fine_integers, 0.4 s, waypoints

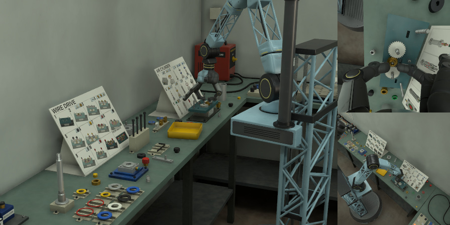R 553 -203 86, 3 3 -100, 94 34 4, 15, tips 0 -21 158, 30 117 163, 0 18 160, -30 118 163. Base. Camera -812 2098 809, 55 -78 -28, -82 -57 -1
55342,-20252,8628,17957,25683,660,1549,0,-2104,15774,3034,11744,16295,0,1776,15997,-3034,11795,16269,0,0,0

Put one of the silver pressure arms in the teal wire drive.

53850,-15696,11690,16036,27040,736,2044,0,-2234,15796,3034,12369,15777,0,2076,15997,-3034,12460,15686,0,-2,1
